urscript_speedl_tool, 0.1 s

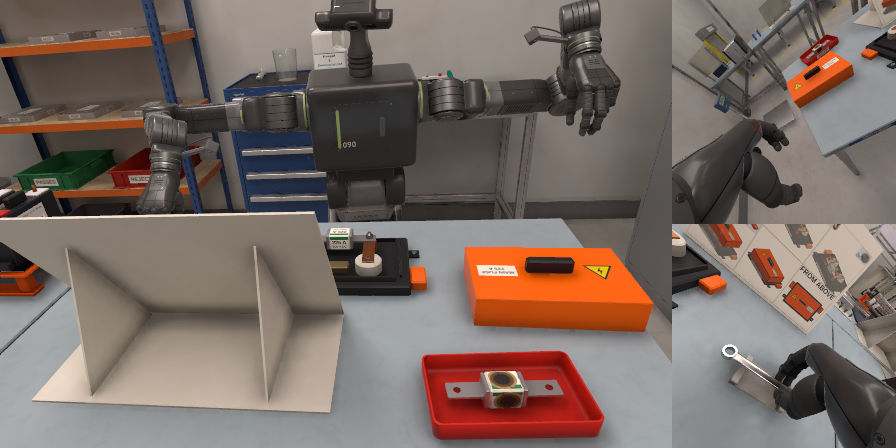R -377 429 814, 0 100 -1, -10 -1 -100, 9, tips 16 37 123, 23 61 125, 6 61 125, -10 41 57, -22 41 51. L 489 274 903, 0 100 0, 1 0 100, 58, tips 15 -10 124, 24 -83 125, 7 -83 125, -10 -41 66, -21 -39 59. Base. Camera 467, -4 46 89, 100 8 0

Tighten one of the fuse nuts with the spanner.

speedl(in_tool([0.000, 0.000, 0.000, 0.00, 0.00, 0.00]), a=5) # right
rq_move(255) # right
set_thumb([0.000, 0.000, 0.000]) # right
set_index([0.000, 0.000, 0.000]) # right
set_middle([0.000, 0.000, 0.000]) # right
set_ring([-0.008, 0.015, -0.014]) # right
set_little([-0.006, 0.017, -0.004]) # right
speedl(in_tool([0.000, 0.000, 0.000, 0.00, 0.00, 0.00]), a=5) # left
rq_move(99) # left
set_thumb([0.000, 0.000, 0.000]) # left
set_index([0.000, 0.000, 0.000]) # left
set_middle([0.000, 0.000, 0.000]) # left
set_ring([0.000, 0.000, 0.000]) # left
set_little([0.000, 0.000, 0.000]) # left
set_base([0.000, 0.000, 0.00])
